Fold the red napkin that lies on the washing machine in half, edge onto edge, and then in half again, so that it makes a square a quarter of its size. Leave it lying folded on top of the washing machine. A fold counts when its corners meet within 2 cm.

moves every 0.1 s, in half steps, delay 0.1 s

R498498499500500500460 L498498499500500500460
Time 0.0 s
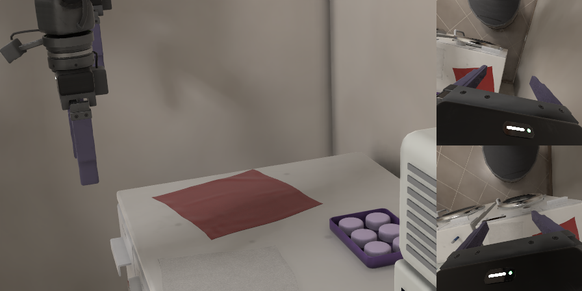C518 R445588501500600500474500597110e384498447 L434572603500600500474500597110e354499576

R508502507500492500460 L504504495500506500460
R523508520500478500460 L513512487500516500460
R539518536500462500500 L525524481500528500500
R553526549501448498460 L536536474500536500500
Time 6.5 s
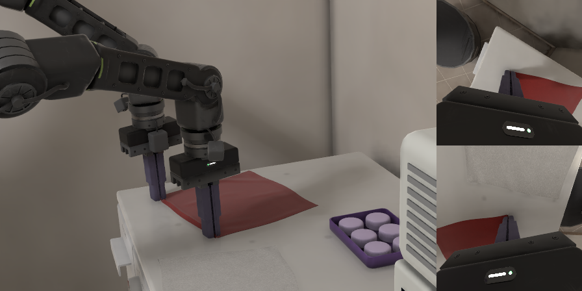C518 R487636540502600501414502449002e425547484 L460636585502600501586498551002e388523575

hold
L496504499500500500505
hold
hold
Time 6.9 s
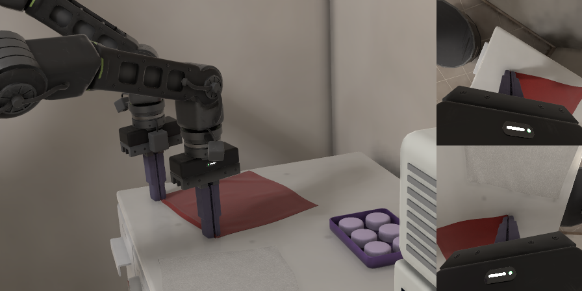C518 R487636540501600501414502449002e425547484 L460636585502600500586498551002e388523575

hold
hold
hold
R480492489 L480488489
R463474477 L463472479
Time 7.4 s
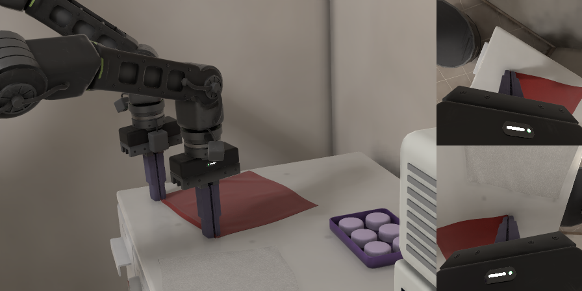C518 R487636540501600501414502449002e425547484 L460636585502600500586498551002e388523575

R449454469 L451454471
R440446465500500500500 L442446466
R440442464 L440444465
R444440465 L444442467
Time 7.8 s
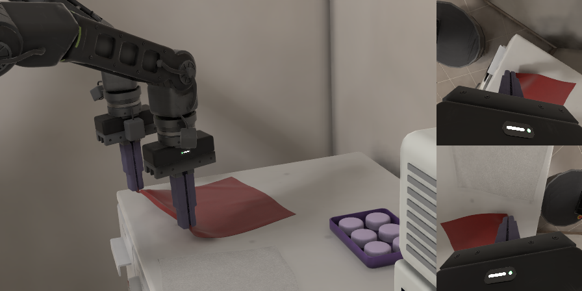C518 R474625532502600501414502449002e420528473 L447625577502600501586498551002e375510574

R458436474 L458436474
R477436486 L477436486
R517464512501500498500 L517466512503500499500
R556500533502500494500 L556502533506502496500
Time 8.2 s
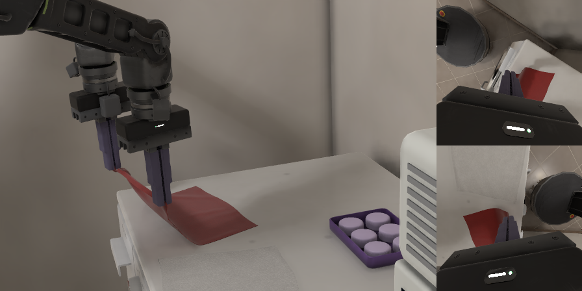C518 R469614529502600501414502449002e415520468 L442613574503600501586497551002e367504573

R571530540502500494500 L570528542504502495500
R568538542504500493500 L568538542504500495500
R563542540504500493500 L563542540504500495500
R560546535502500494500 L558546534504500495500
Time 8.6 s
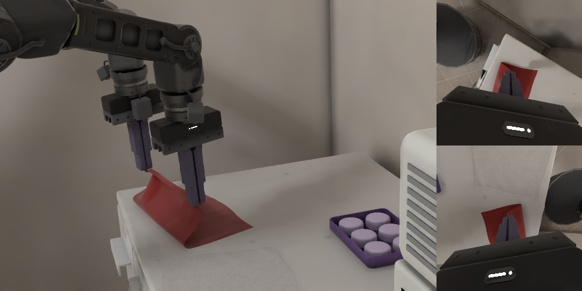C518 R485621539505600503414506449002e422535479 L459621584505600504586494550002e380514574

R551544530 L548544528
R537536521501500496500 L535536522501500496500
R518518510 L520518511
R504504501
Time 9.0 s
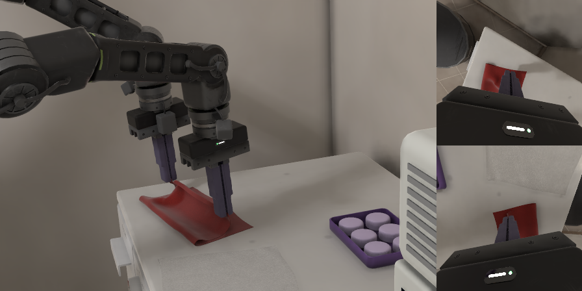C518 R494629544507600504414508450002e424547487 L467629589506600505586492550002e387521575

hold
hold
R509508503 L509510503
R521518507 L520518504
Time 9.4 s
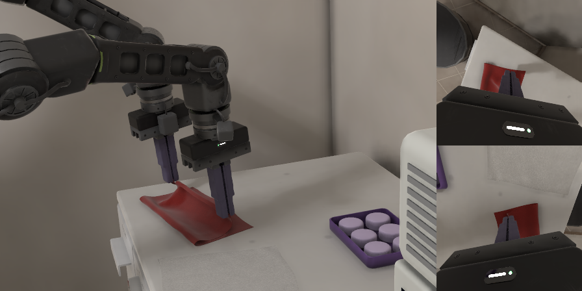C518 R495629544507600504414508449002e425550489 L468629589507600505586491550002e388523575

R525524508501502498500 L522524505501502498500
R522520505501504498518 L520522502499502497518
R511512499e487574538 L510514501
R501506498e491536516 L502504501
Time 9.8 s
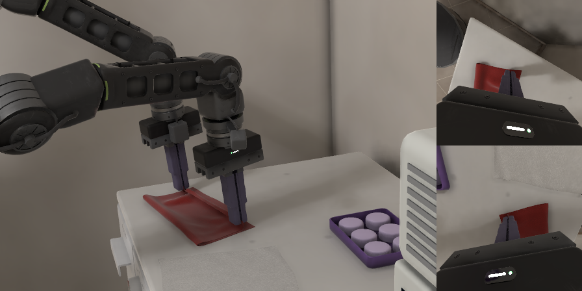C518 R499634546507600504413508451002e423563496 L472634590507600504587492549002e391527576

R497498497501500498500
hold
R497498497
hold
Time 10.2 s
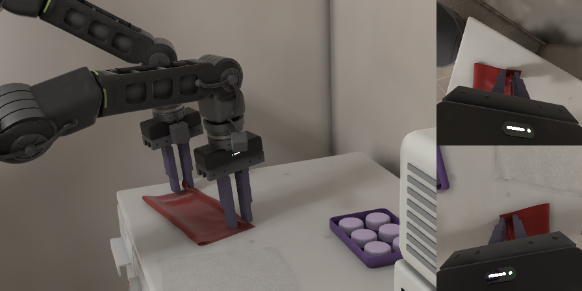C518 R500634546508600504413509451020e422567498 L472634590508600504587491549020e392528576

R506496502504500495500e511470478 L507498504504500495500
R516496508508500488500 L518496510508500488500
R522494511510500482500 L523494512510500482500
R525496513511500480500 L527496513511500480500
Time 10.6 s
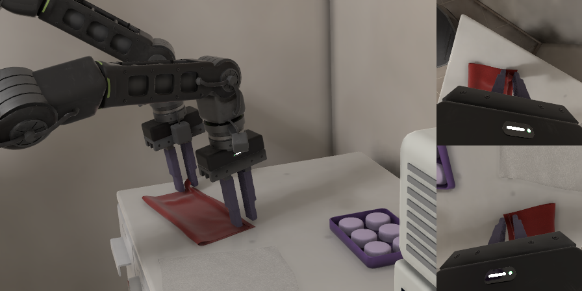C518 R503634548516598509414518452020e425557491 L476634592515598509585482549020e391526575

R525500514510500482500 L525502513510500482500
R521506513509500484500 L521508513509500484500
R513506506508500490500 L513506506506500489500
L504502501
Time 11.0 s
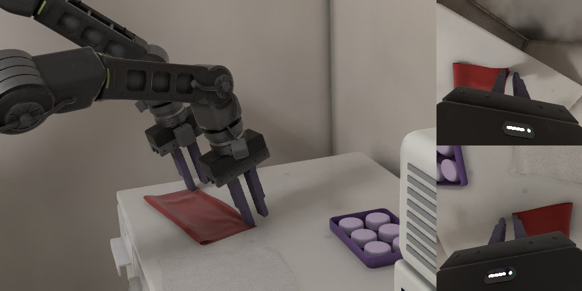C518 R508635551526596514417530453020e426553488 L480635595526596514583471547020e391526573

hold
hold
R491476497 L498488499
R483450494502506501500 L496472501500494500500
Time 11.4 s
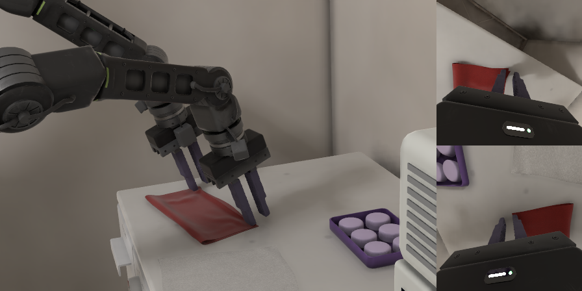C518 R508634550526595515417530453020e426553487 L481634595526595515583470547020e391526573

R469438492510526501500 L494464500493474502500
R453448489520544502508 L492468499488452504508
R440460491524552504500 L492474499486442504500
R428472495525554506500 L492478499486440504500
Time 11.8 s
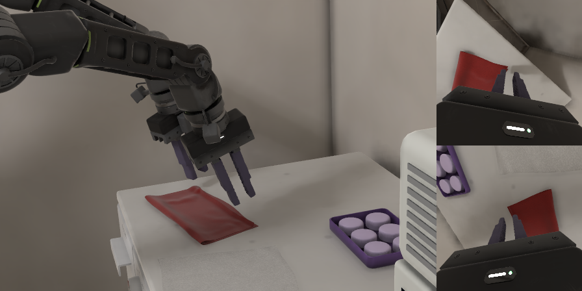C518 R499622549530593519407534482021e421532478 L480627595520597515565476572020e391524571

R418482507525554506500 L489484503486440504500
R415490516523554506500 L489490501486442504500
R410498529523556506500 L489494503486442504500e515520492
R411504540523556506500 L487498500486442504500e516520495
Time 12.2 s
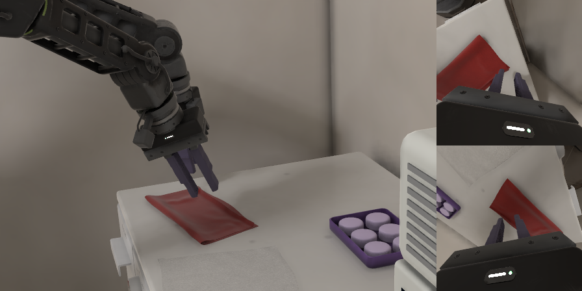C518 R483619551535591523407531522028e412520477 L478625596512599512532485594028e393526570

R414508551523554506500 L487500500486442504500e515520501
R419510560523552506500 L489506503486444504500
R429514569523552506500 L489508501486444504500
R437518576523552506500 L489510501486444504500
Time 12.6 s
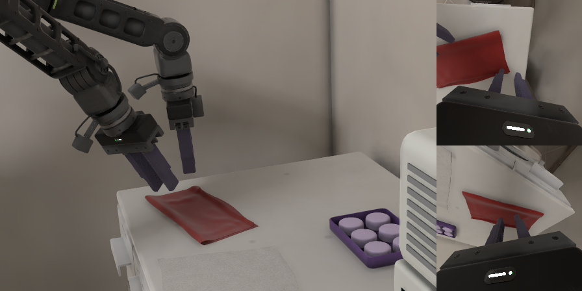C518 R464622566542587524426518565028e394513494 L476626596504600503484497599028e396531570

R448522580522552503500 L492510499486446504500
R462524576520546502500 L494512500489452503500
R479520563514528502500 L496512499493472502500
R491516546 L499508497497490501500
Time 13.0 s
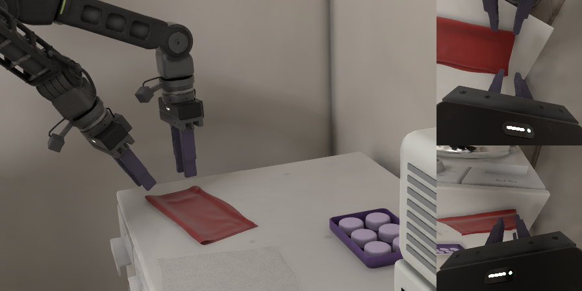C518 R456627582547585521451506587028e384520510 L474629596502600496452505588028e397535572

R497508522 L499504496
hold
R499498497
hold
L498498499
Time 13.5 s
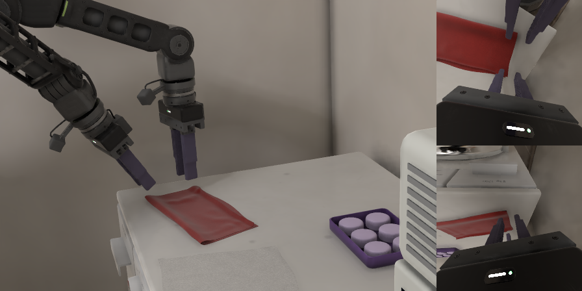C518 R455628586547585522451505587028e384523512 L475630596502600496451505587028e397535572

hold
hold
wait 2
R505510491 L504510489501498498500
R511520487500498500500 L509520480501496498500
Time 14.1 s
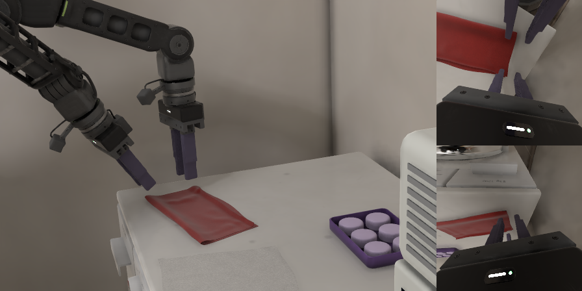C518 R455628586547585522451505587028e384523512 L474630596502600496451505587028e397535572

R511522485500496500500 L509522480
R508518490 L507518485501498498500
R502514494 L503514492
R499510497501500498500 L499510496
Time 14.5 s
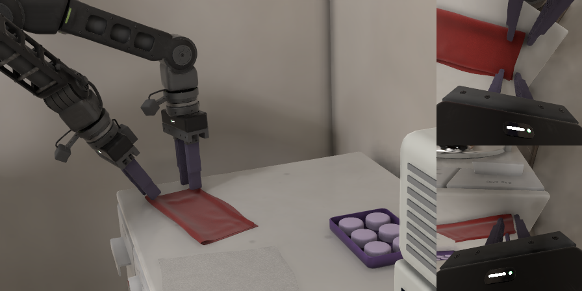C518 R458634583547585523449505586028e386525512 L477635593503600496449505586028e399538570

R499506497 L499506497
L499504497
R501502498
hold
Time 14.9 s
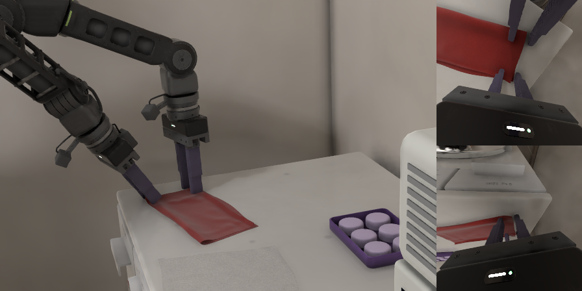C518 R458635583547585523449505586028e386525513 L477636593503600496449505586028e399538570

hold
hold
R503502492500500500496 L500504494498500499496
R506502489 L503504491
R507504485 L504504487
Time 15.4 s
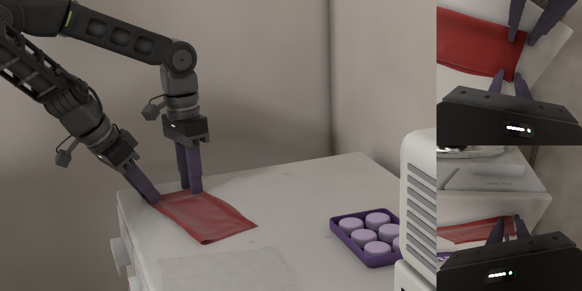C518 R458635583547585523449505586028e386525513 L477636593504600496449505586028e399538570

R508504482 L505504485499500502500
R510502482498500499496 L504504487499500502505
R507502485 L501504490500500500505
R505502491498502499496 L498504493500500500505
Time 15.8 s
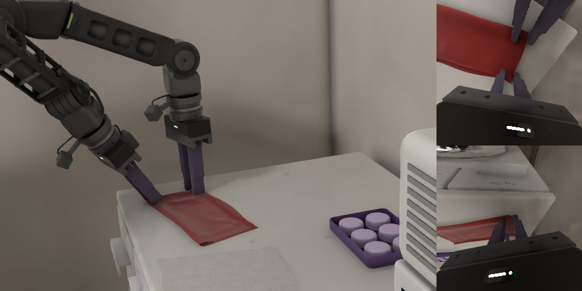C518 R459635581547585524449504586021e387524512 L478636591503600496449505586023e400540570

R502502494 L497504495500500500505
R499502497500500500496 L497504497499500502505
L497504497499500502505
R498502499500500500497 L496504499500500500505
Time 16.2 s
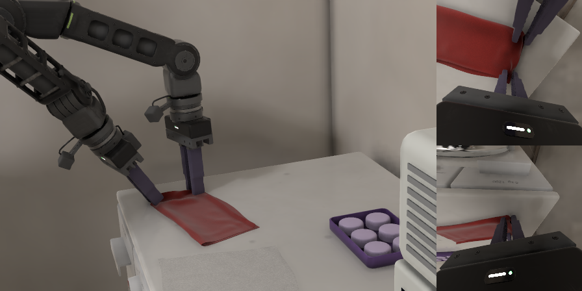C518 R460635580547585523449505586013e387524512 L479636590503600496449505586013e400539569

L496504499500500500505
R496502499500500500497 L496504499
L496504499499500502506
R497504497500500500497
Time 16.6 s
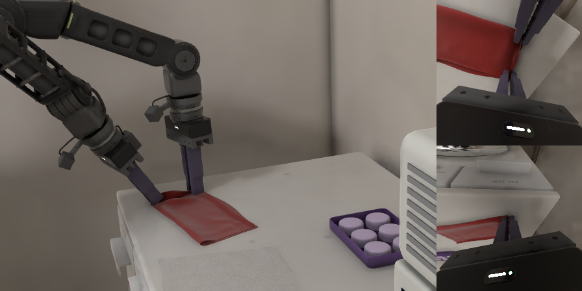C518 R460635580548585523449505586005e387524512 L479636590504600496449506586008e400539569

hold
hold
hold
R501482490 L501482492
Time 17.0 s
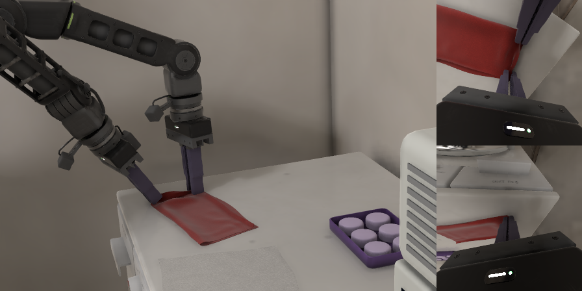C518 R460635580548585523449505586002e386524512 L479636590503600495449506586008e400539569

R508460482500500500506 L506458483501500498500
R516438471501500498500 L516436471
R519430462499500496500 L519432460499500496500
R525434451497500495500 L525434451500500494500
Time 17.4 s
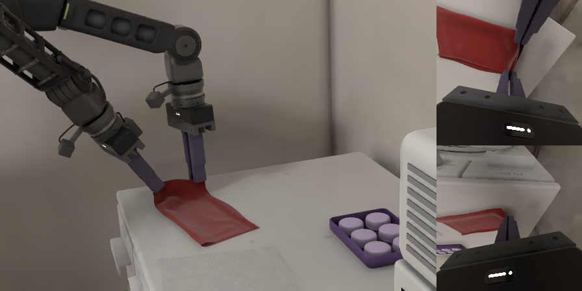C518 R463623575549584523449506586002e386517505 L482625585505600495449507586008e399535567

R531444445497500495500 L530444442499500496500
R538460435500500494500 L536460434499500496500
R540478429500500494500 L540478431498500493500
R540498429500500494500 L540496429499500491500
